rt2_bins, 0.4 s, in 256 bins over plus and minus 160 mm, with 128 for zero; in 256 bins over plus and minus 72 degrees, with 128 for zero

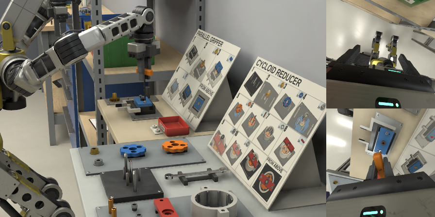R 436 -376 142, 0 0 -100, 92 40 0, 17. L 255 114 223, 0 0 -100, 0 -100 0, 110. Base. Camera -194 -2085 584, 36 89 -29, 92 -38 -1

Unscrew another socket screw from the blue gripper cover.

0 127 128 128 128 128 56 254 128 128 128 128 128 128 0 128 128 128
